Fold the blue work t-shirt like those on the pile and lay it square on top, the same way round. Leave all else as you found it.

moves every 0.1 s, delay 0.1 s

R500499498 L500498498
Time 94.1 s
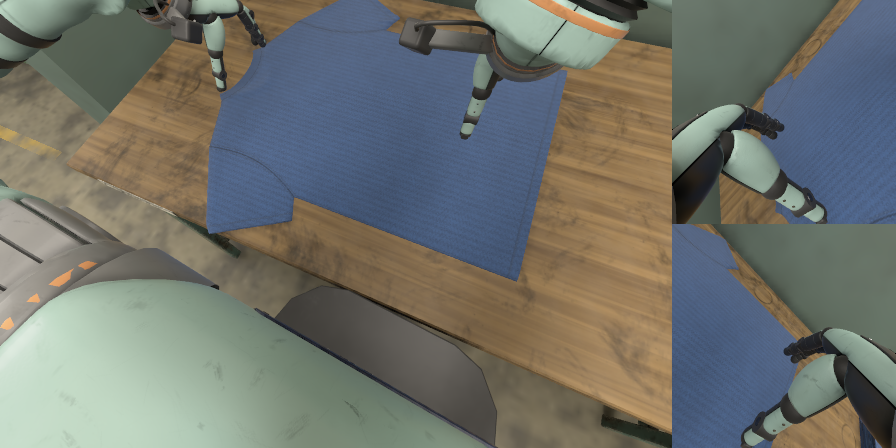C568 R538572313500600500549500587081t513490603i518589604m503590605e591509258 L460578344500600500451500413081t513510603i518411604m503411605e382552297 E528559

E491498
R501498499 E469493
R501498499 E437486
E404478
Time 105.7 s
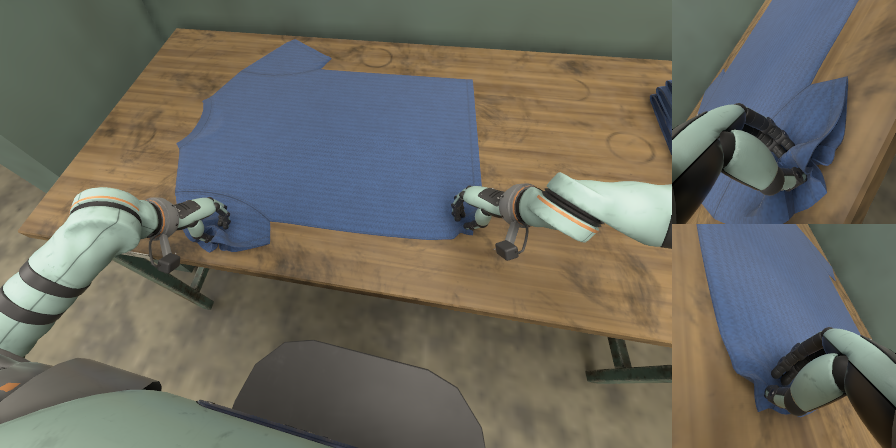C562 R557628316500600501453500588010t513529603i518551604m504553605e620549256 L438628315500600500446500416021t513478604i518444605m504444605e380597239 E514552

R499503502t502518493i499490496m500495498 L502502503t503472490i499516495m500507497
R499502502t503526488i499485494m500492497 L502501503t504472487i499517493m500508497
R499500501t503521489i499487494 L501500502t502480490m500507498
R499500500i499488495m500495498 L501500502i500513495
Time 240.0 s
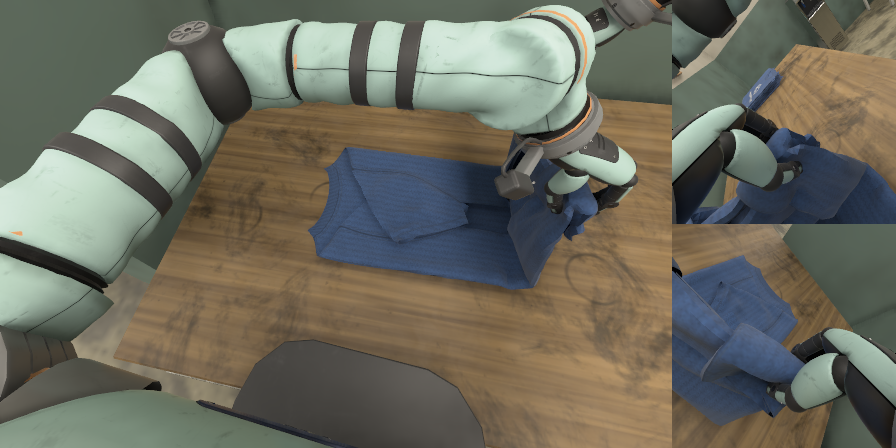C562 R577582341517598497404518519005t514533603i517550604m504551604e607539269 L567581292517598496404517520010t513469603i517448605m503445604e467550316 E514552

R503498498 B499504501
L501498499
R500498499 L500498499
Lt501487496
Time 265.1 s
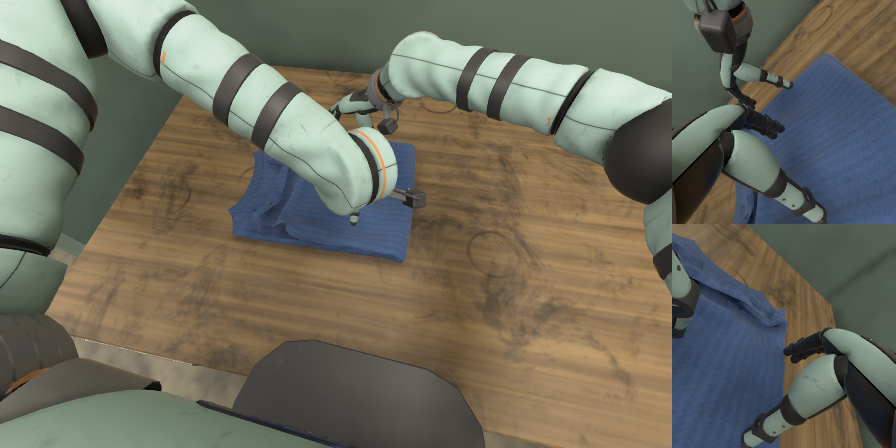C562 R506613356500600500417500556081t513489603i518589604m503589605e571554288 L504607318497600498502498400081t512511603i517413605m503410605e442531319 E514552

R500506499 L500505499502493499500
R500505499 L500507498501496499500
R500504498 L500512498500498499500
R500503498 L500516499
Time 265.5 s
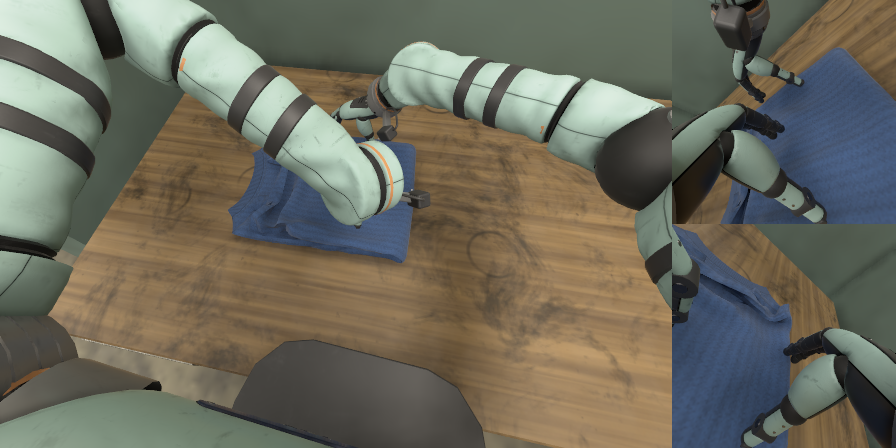C562 R506616356500600500417500556081t513489603i518589604m503589605e570556288 L504610318500600500513500401081t512511603i517413605m503410605e446532319 E514552

R500502499 L500515499
R500501499 L500512499
R500500498
L500500498
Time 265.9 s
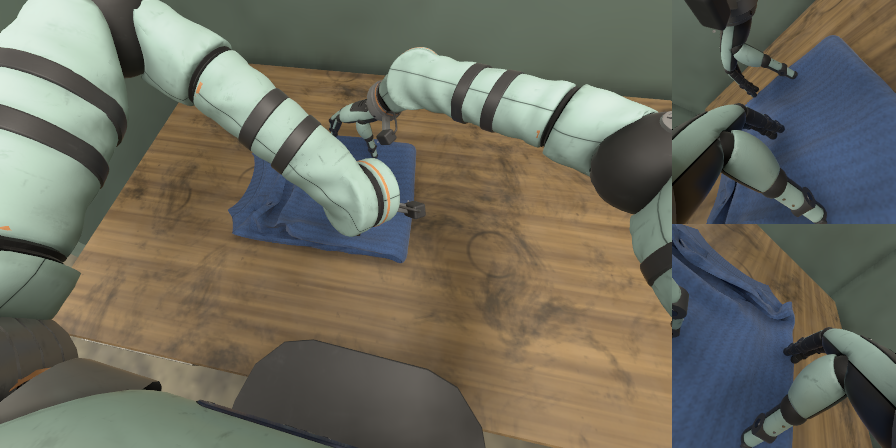C562 R506618356500600500417500556081t513489603i518589604m503589605e570557288 L504617318500600500513500401081t512511603i517413605m503410605e447538320 E514552

hold
hold
R501500499 L501500499
R501501499 L501502499
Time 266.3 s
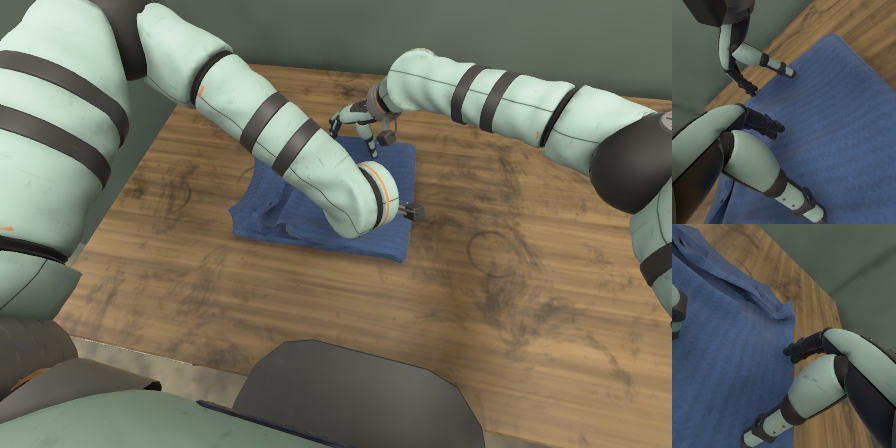C562 R506618356500600500417500556081t513489603i518589604m503589605e570557288 L504618318500600500513500401081t512511603i517413605m503410605e447538320 E514552

R500503498 L500504499
R500504498 L500504499
R501505499 L501505499
R501506499 L501506499
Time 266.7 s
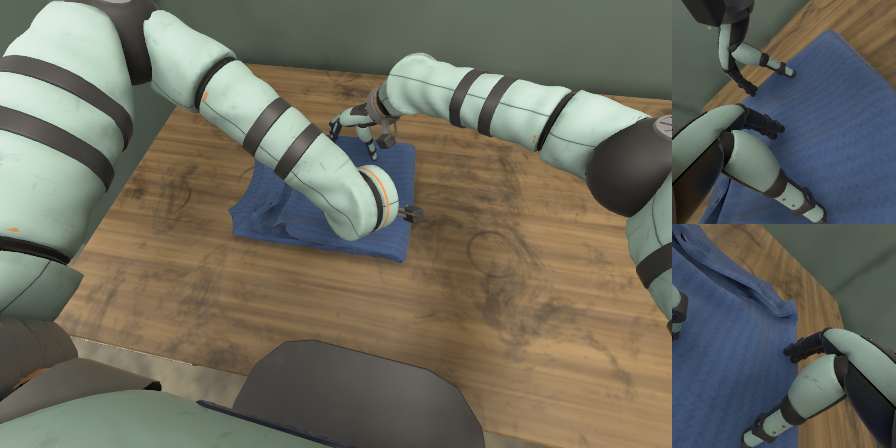C562 R506620356500600500417500556081t513489603i518589604m503589605e570559288 L504620318500600500513500401081t512511603i517413605m503410605e447540320 E514552

R501506498 L500506499
R501505498500500499500 L500506499
R500503498 L501504499
R500502498 L500502499
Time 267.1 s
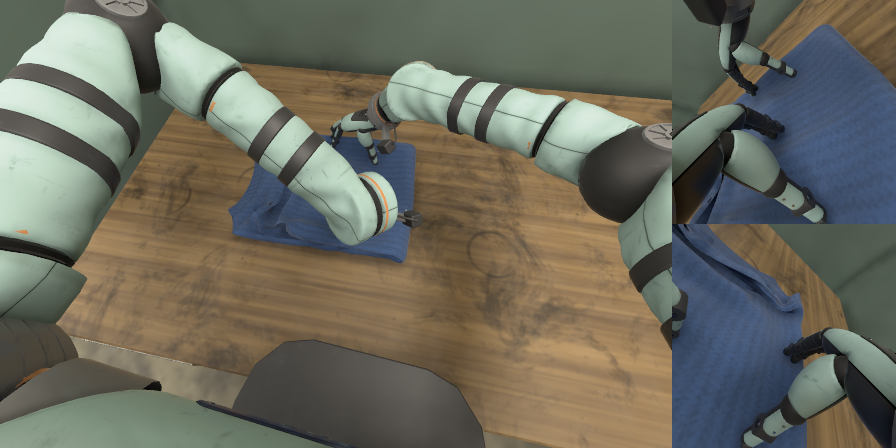C562 R506623356501600500417501556081t513489603i518589604m503590605e569561288 L504623318500600500513500401081t512511603i517413605m503410605e448543320 E514552

hold
L500499499
hold
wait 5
L500499499501499501500
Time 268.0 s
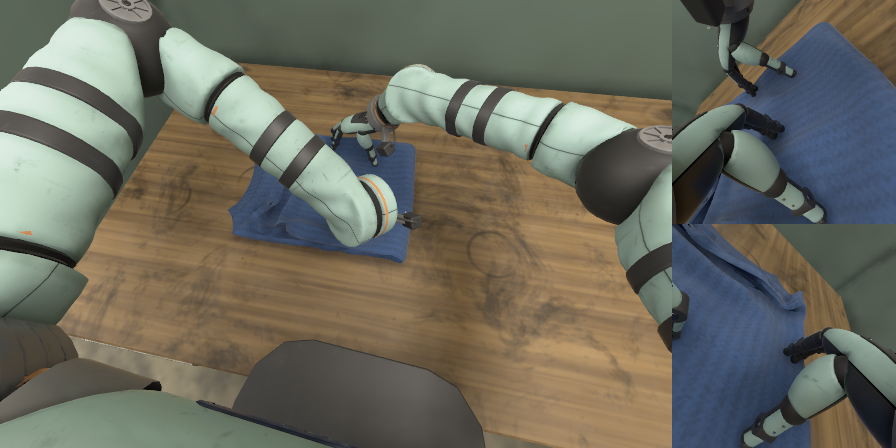C562 R506624356501600500417501556081t513489603i518589604m503590605e569561288 L504624318500600500513500401081t512511603i517413605m503410605e448543320 E514552

R500499499500500501500
R499500499 L501500498
R499500498 L501501498
R500500498
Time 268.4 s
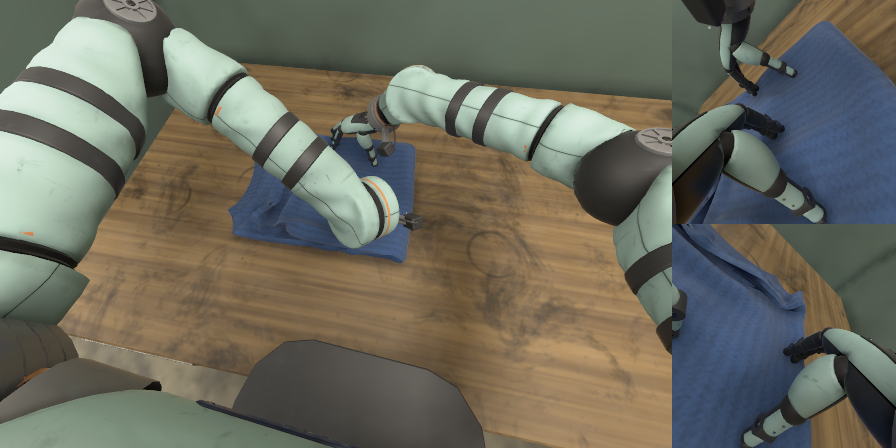C562 R506624356500600500417500556081t513489603i518589604m503589605e569562288 L504624318499600501514501401081t512511603i517413605m503410605e449543320 E514552

L499500499
R500500498 L500500499
R500501498 L500500499
R501500499 L500501499
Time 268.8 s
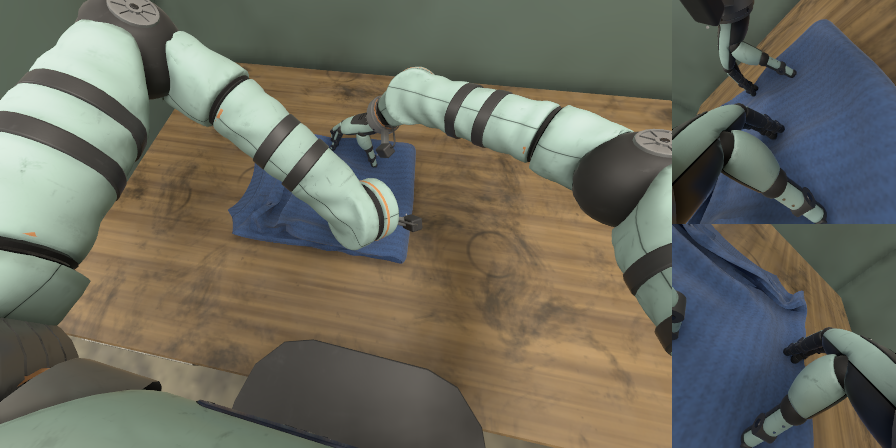C562 R506625356500600500417500556081t513489603i518589604m503590605e569562287 L504625318499600501514501401081t512511603i517413605m503410605e450544320 E514552

R503499499500501500500 L501501499500502500500t501500500
R506499499500503500500 L502500500500503500500
R508500499500504500500 L503499500500504500500
R509500499500504500500 L503499500500504500500
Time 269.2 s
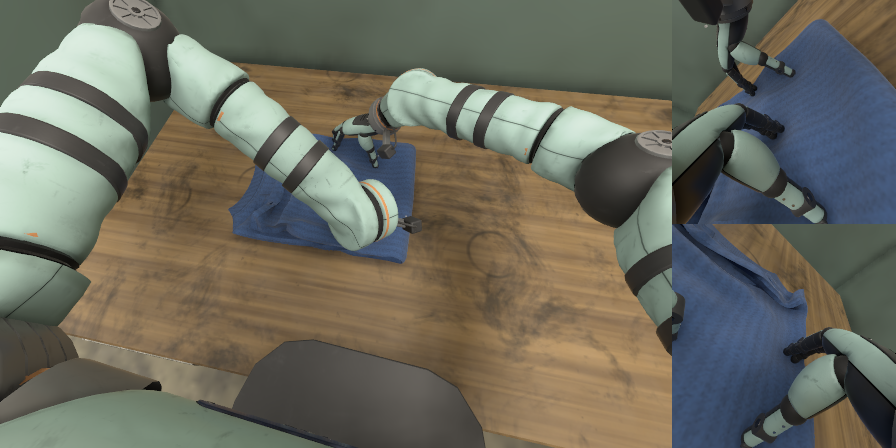C562 R507625356500600500419500558081t513489603i518589604m503590605e570562287 L505626318499600500512501401081t513511603i517412605m503410605e449545320 E514552

R511500499500505500500 L504500500500505500500t500499501m501500500
R513500500500506500500 L504500501500506500500
R513500500499506500500 L504499501500506500500
R514500499499507499500 L505500501500507500500i501498499
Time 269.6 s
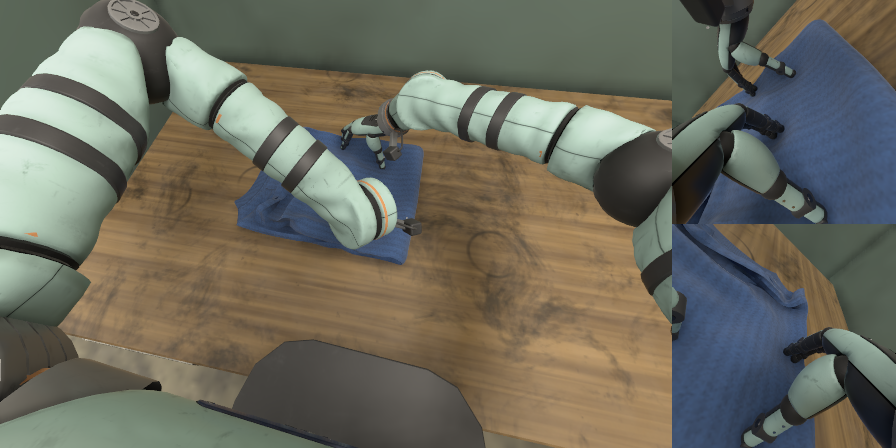C562 R513626356499600500424499565081t513489603i518589604m504590605e575561287 L506626319499600500503500400081t513511603i517412605m504410605e448545320 E514552

R515500499500508499500 L505500501500508500500
R516500499500508500500m500499500 L505500502500508500500
R516499498500508500500 L505500502500508500500t501498501
R516500498500508500500 L505500502500508500500
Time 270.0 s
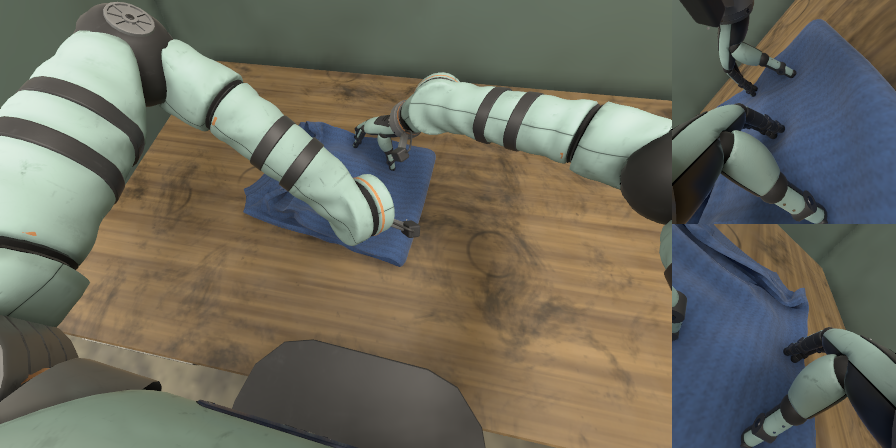C562 R519626356499600500432499573081t513489603i518589604m504590605e580558286 L509626320499600500491500400081t513511603i518413605m504410605e446547321 E514552

R516500498499508500500 L506500502500509500500
R517500497499509499500i499501500 L506500502500509499500i500496499
R517500497500509499500 L505500501500509499500
R516500497500509500500m499498500 L505500501500509500500i500496498
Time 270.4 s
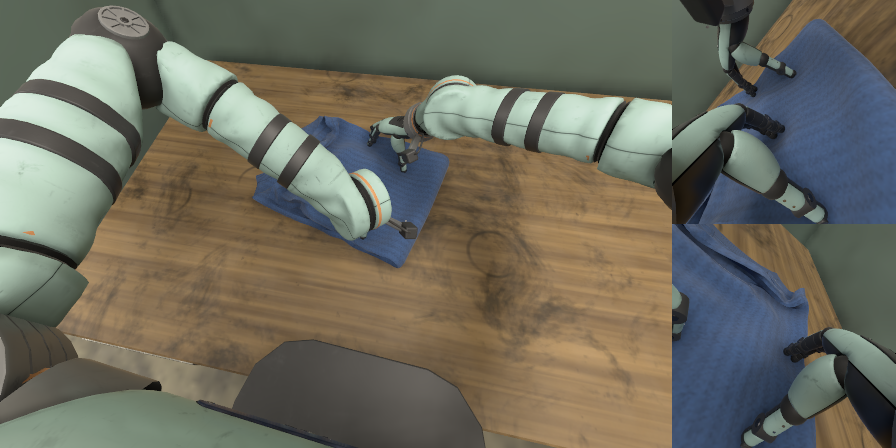C562 R525626356499600500441500580081t513490603i518589604m504590605e584556285 L511626321499600501480500402081t513511603i518413605m504410605e445547321 E514552

R515500497499509500500 L505500502500509500500m500501500
R516500496499509499500 L505500502500508500500
R515500496500508499500 L505501502500508500500t500498501
R514501496500508500500i501500500m499498501 L505500502500508500500
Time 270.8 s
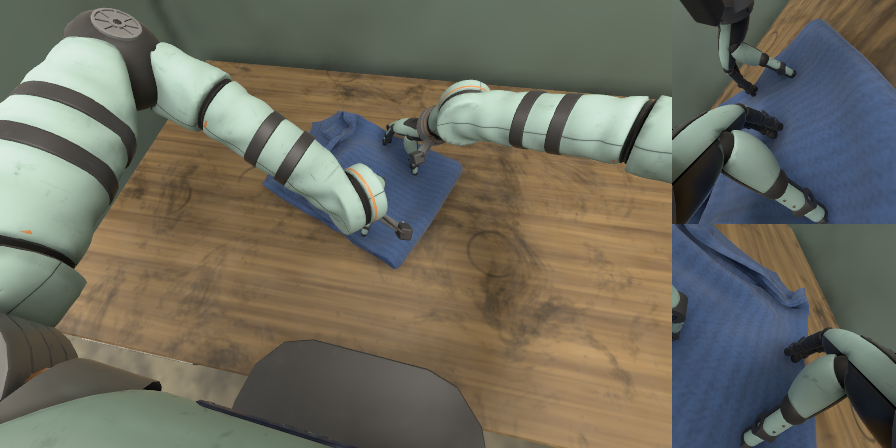C562 R532626355500600500452500588081t513490603i517589604m504590604e588553283 L513626322499600501467500406081t513511603i518409603m504410605e443547321 E514552

R513501495499508500500 L504500502500508500500i501500501
R512500495499507500500 L504500501499507500500
R511501496499507500500 L504500501499506500500i500501501
R510501496499506499500t501500499 L503500501500506500500t499498501m500500501
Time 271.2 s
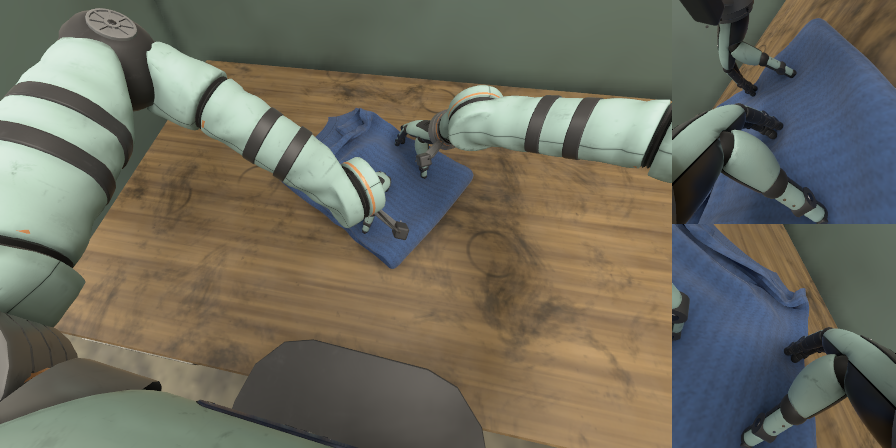C562 R538626353499600500462499593081t513490603i518589604m504590605e592552281 L515626323499600500457500410081t513511603i518409603m503410605e442547321 E514552

R509501496500505499500 L503501501500506499500i500502500
R508501496500505500500m499497501 L503501501500505499500
R507501496499505500500 L502500500500504500500
R505501496499504499500t500501501 L501500500500503500500
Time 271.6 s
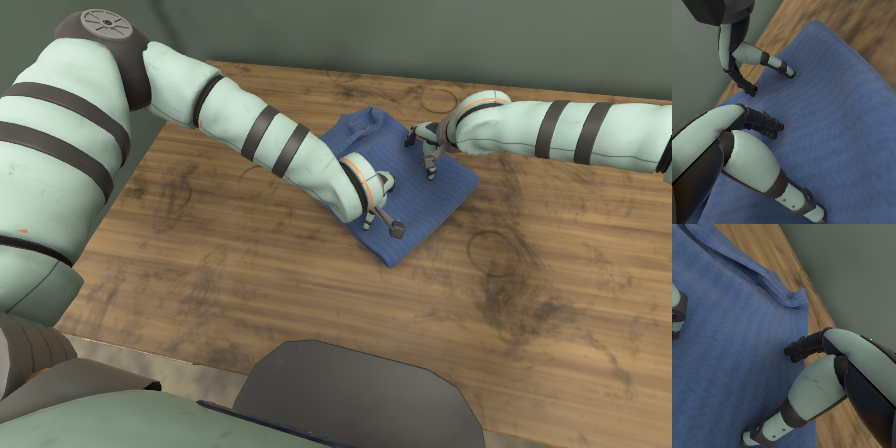C562 R542626352499600501470499595081t514490603i518589604m504590605e595552280 L517626323500600501449500414081t512511603i518411604m503410605e441548321 E514552

R503501498t500503501 L501500500500502500500i500501500
Rt500504502
R501501499499500500500m499497501 Li500500501
Rt499503501
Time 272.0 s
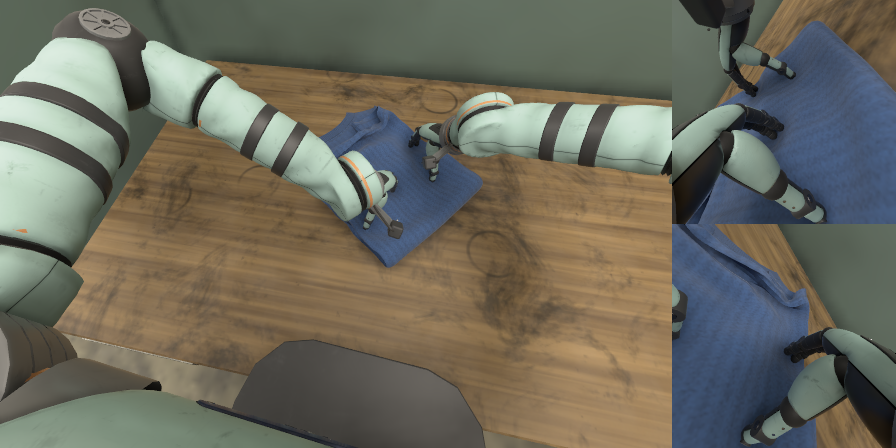C562 R543626351500600500473500596081t514491603i518589604m504590605e596552279 L517626324500600501446501416081t512510603i518411603m503410606e441547321 E514552

Rt499503500 Lt501499501
R500501499i500499500 Lm501501500
hold
Rm499497501
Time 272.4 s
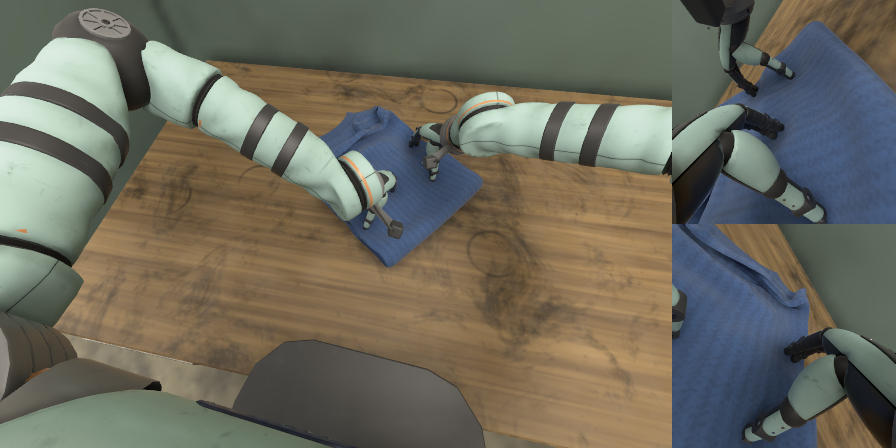C562 R543626351500600500473500596081t513493604i518589604m504590605e596552279 L517626324500600501446501416081t513510603i518411604m503410606e441547321 E514552

Ri500498500
Ri500497500
Ri500496501
Rt500500499i500496501 Li499499500
Ri499494502
hold
Rt500501501i500495502
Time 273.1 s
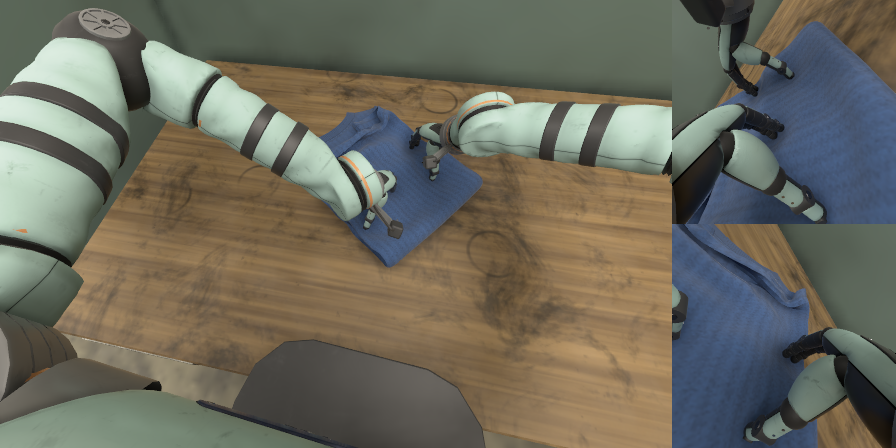C562 R543626351500600500473500596081t513493603i518584605m503590605e596552279 L517626324500600501446501416081t513510603i517411604m504410605e441547321 E514552

Rt500502501i500495501
Lt500500499m500500499
Lt500501499
Rt500501500 Lt500502499
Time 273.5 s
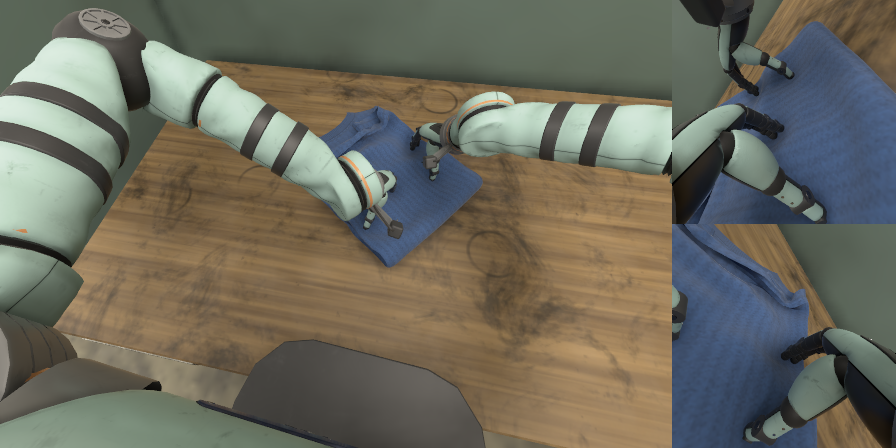C562 R543626351500600500473500596079t513494603i517581606m503589606e596552279 L517626324500600501446501416081t513510603i517412604m503410605e441547321 E514552

Lt500503499i501498499
Rm499499500 Lt500504498
Lt500505498m500500501
Ri500497501 Lt500504498i500497499
Lt500502499i500496499
Ri500496501m499500500
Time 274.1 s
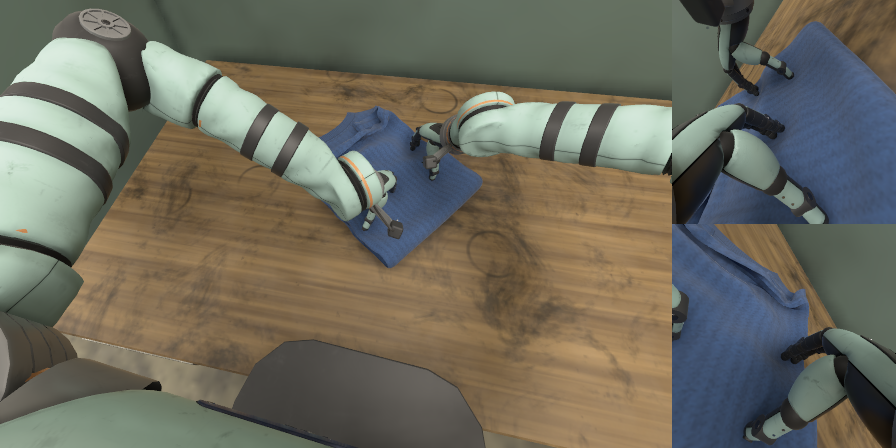C562 R543626351500600500473500596078t513494603i517581606m503589605e596552279 L517626324500600501446501416081t513515601i518412605m503410605e441547321 E514552

Rm500500501 Lt500499500m501501501
Ri500497500m500500501
Rm500500501
Rt501500500i500498500m500500499 Lt500499500
Rm500500499
Lm500501500
Rt500501500
Rm500501500
hold
Ri500497501m500501501
R502501498499502500500 L500501500499502500500
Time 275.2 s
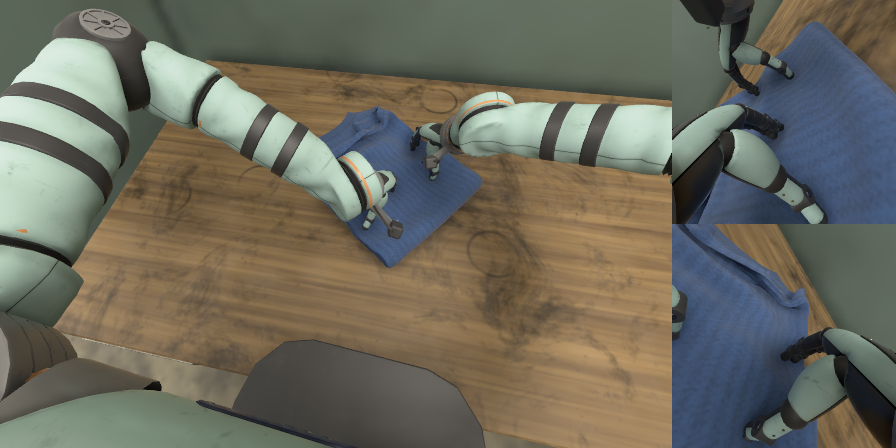C562 R543626351500600500473500596078t513494603i517580606m504590605e596552279 L517626324500600501446501416081t513514600i518411604m503410605e441547321 E514552

R504500497499503500500 L501501500498503500500
R506501496499504499500m499500500 L502500500498504500500
R507501495499505499500i500497500 L502500500499505500500m501500500
R508501495499506500500i500498500 L502501501499505500500
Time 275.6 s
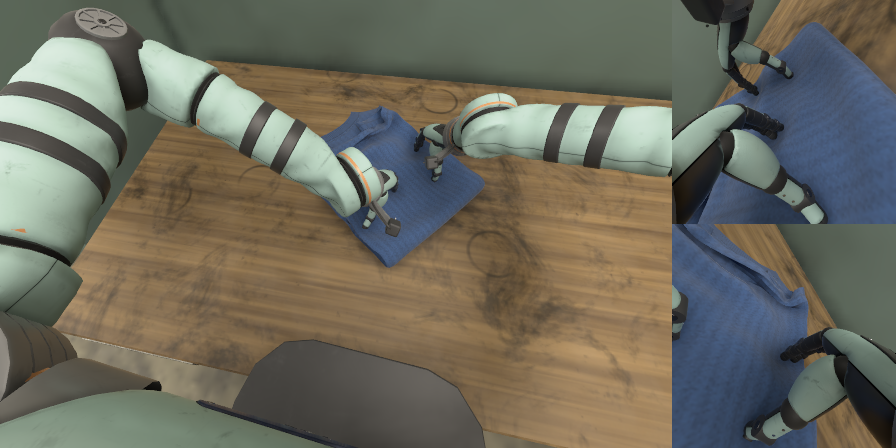C562 R545626350500600500478500598079t513494603i518580606m504590605e597552278 L518626324500600500442500418081t513514600i518411604m503410605e440547321 E514552

R509501494500506500500 L503501501499506500500
R509501493500506500500 L503500500499507500500
R509501493499507499500m499499500 L503500500499507500500i500499500
R510501493499508499500 L504501500500507500500
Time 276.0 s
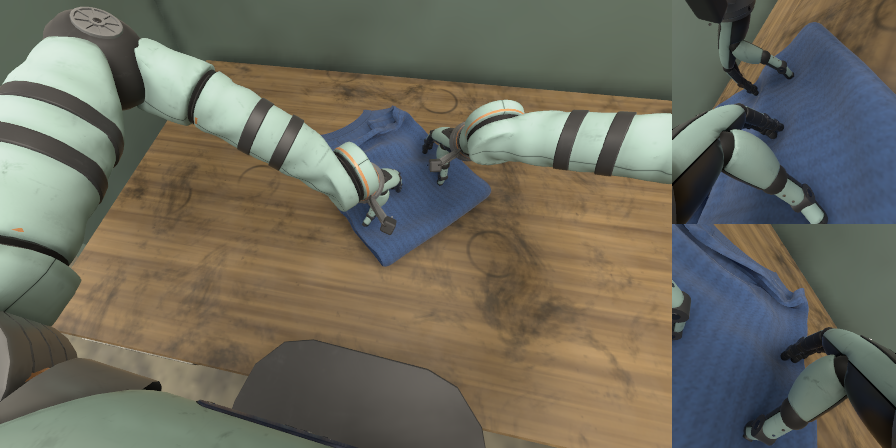C562 R549626348499600501487499599079t514494603i518581606m504590605e600552276 L519626325500600499435500424081t513514600i518410604m504410605e439547321 E514552

R510501492499508500500 L504501500500508500500
R510501491499508500500 L504500500499508501500m500501500
R511501490499508500500 L503500500499508501500t499500500
R511501489499509500500 L503501500499509500500
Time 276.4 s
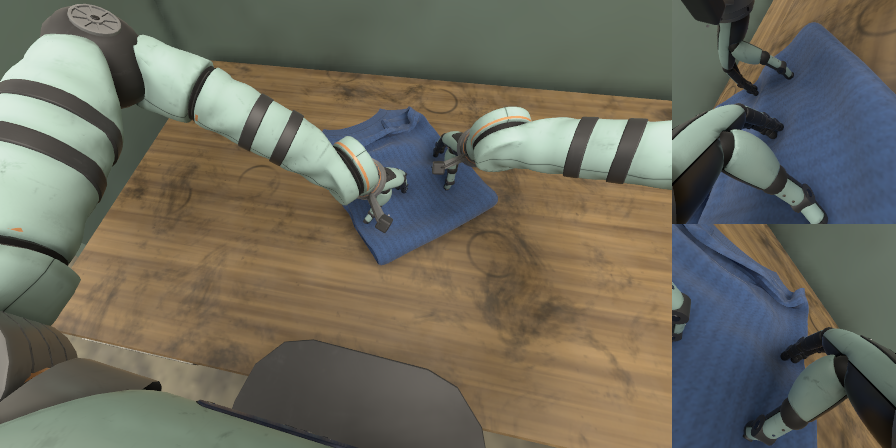C562 R553626345500600500499500600078t513494603i518581606m503590605e603552274 L521626325500600500426500432081t513514600i518410604m503410605e439546321 E514552

R510501489499509499500i500497500 L504501500499509500500
R509501489499510499500i500497501 L504501500500509500500
R509501488499510500500 L503501499500510500500i501500500
R509501487499509500500i500497501m499500501 L503500499499510501500
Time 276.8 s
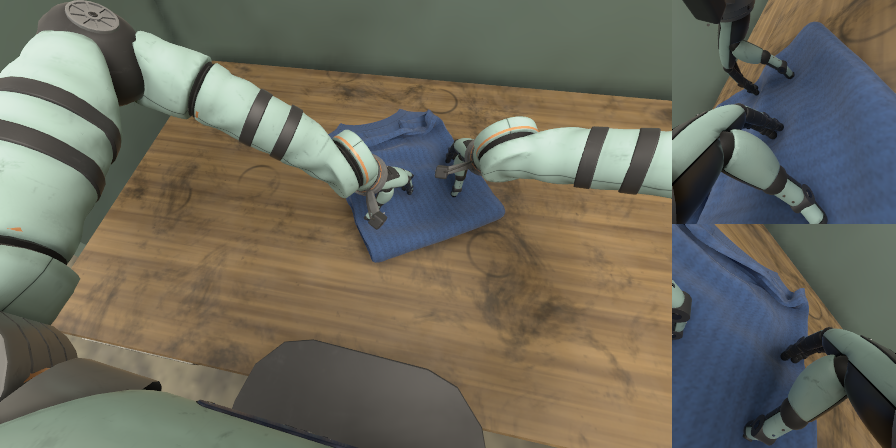C562 R557626340500600500514500599078t514494603i518581606m503590605e605552272 L522626325500600500418500443081t512514600i518410604m503410605e439546321 E514552

R508501487499509500500 L503500499499509501500i501501500m501501501
R507501487499510500500 L503501498499509500500i500501500
R506501486499510500500 L502501498499510500500
R506501486499509499500i500498500m499499500 L502501498499509501500
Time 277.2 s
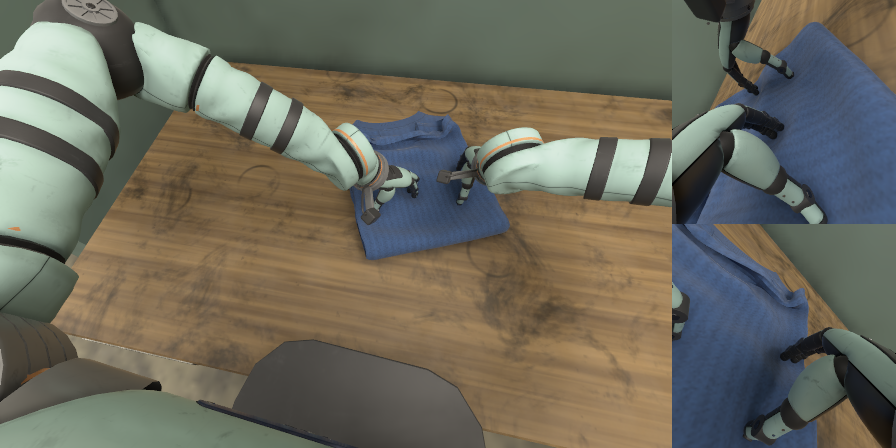C562 R560626334500600501529499596078t514494603i518580606m503590606e608552269 L524626325500600500409500458081t512514600i518411604m504411605e440543321 E514552

R505501486499509500500 L502501498500509501500
R504501486499509500500 L502501497500509500500m500500501
R503501487498508500500i499499500 L501501497499508501500
R503501487498508500500 L501500497499507501500
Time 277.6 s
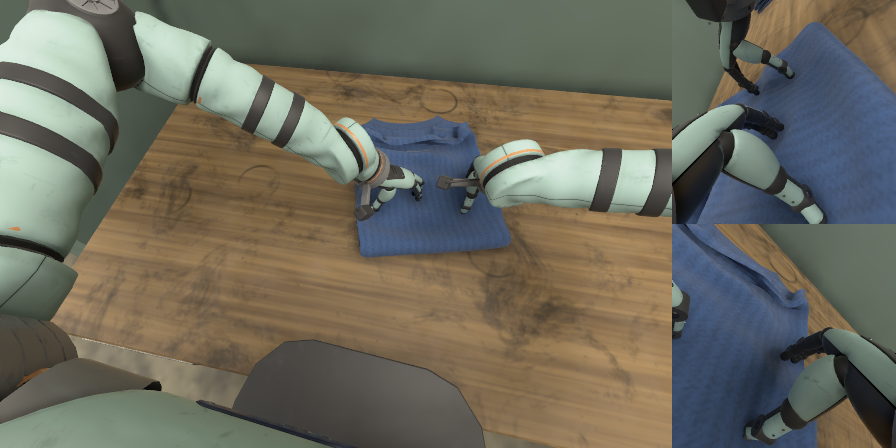C562 R562626329500600501540499592078t514494603i518581606m503590605e609552268 L525626325501600500405501468081t512514600i518411604m503410605e441541320 E514552

R502501487499508500500 L501501496499507501500
R502501488499507500500t499500500 L500501496499507501500
R501501489499506500500i500497500m500499500 L500501497500507501500i500501500m501501500
R501501490499505500500i500497501 L500501497500506501500i500502500
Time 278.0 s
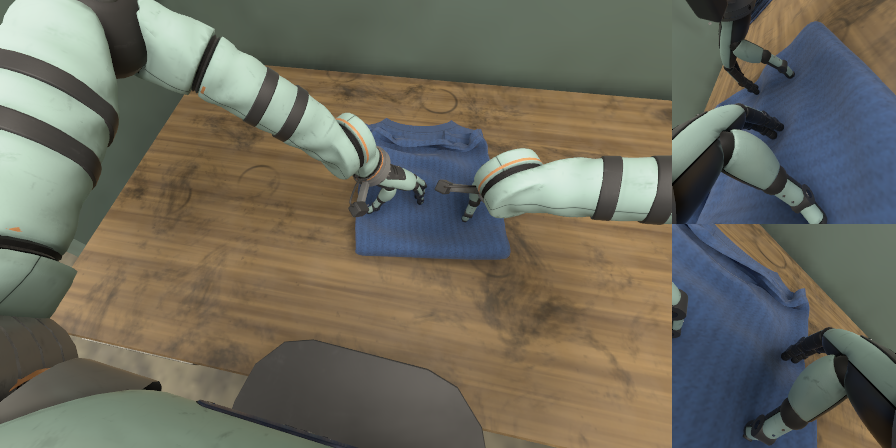C562 R563626325500600500550500587079t513494603i517581606m503590605e610552268 L525626324500600500402500478081t512514600i518411604m503410606e444538320 E514552

R500501490499505500500 L500500496499505501500i499504501
R500501491499505500500i500497501 L500501496499504501500t501500500i499505501
R500501492499504500500 L500501496500503500500i499506502
L499501497500502500500i500506502
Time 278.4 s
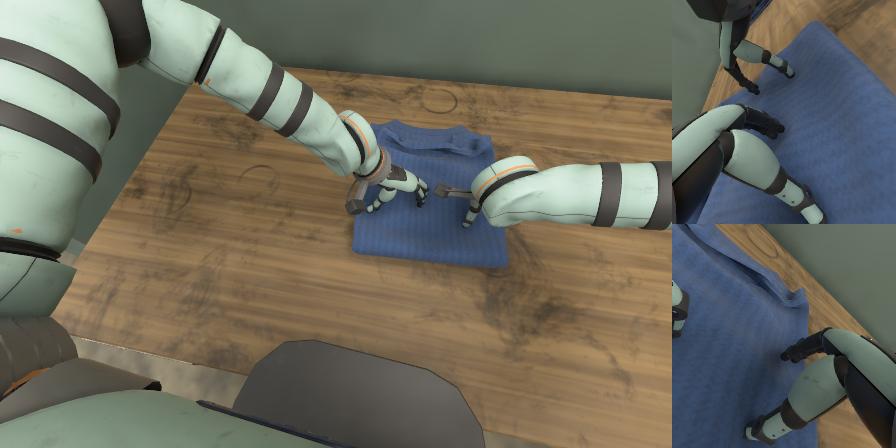C562 R563626321500600501556500583079t513494603i517581606m503590605e610552268 L525626323500600500401500485081t512514600i517414604m503410605e447534320 E514552

Ri500498500 L499501498499501501500i500506502
L499501498i500506501
Li500506501
hold
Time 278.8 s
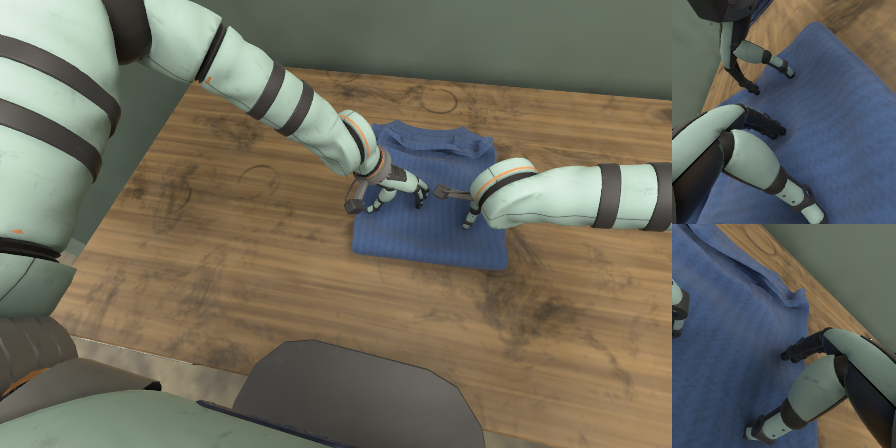C562 R563626321500600500557500582079t513494603i517581606m503590605e610552268 L525626323500600499401500487081t513514600i517418606m504411605e447534320 E514552

Rm500498501 Li500505501
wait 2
Ri501497501 Li501505501
Lt499500500
hold
Ri500497500
hold
Ri500498500 Lm500499500
Li500504501
Rm499499500
Ri499497501
hold
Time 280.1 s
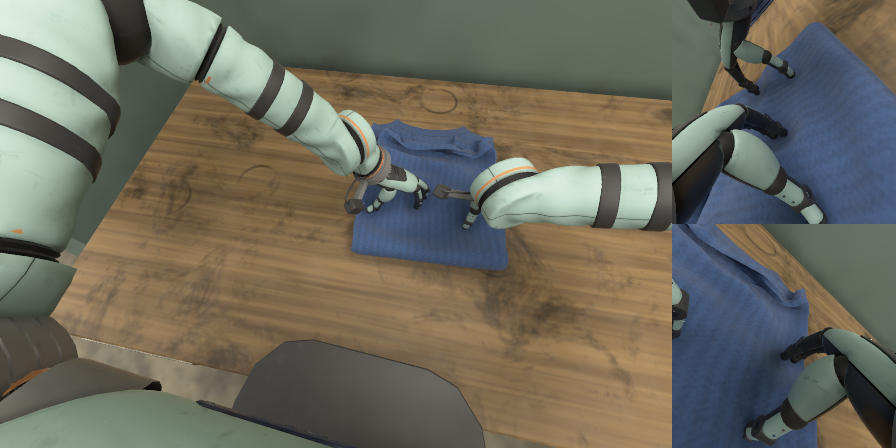C562 R563626321500600500557500582078t513494603i517580606m503590605e610552268 L525626323501600499401501487081t512514600i518420606m504411605e447534320 E514552

hold
Li500503501
Li500503500
Lt501500500i500502500
Ri500498500m500499500 Li500501500
Li500501500m499499500
Ri500499500 B498500500
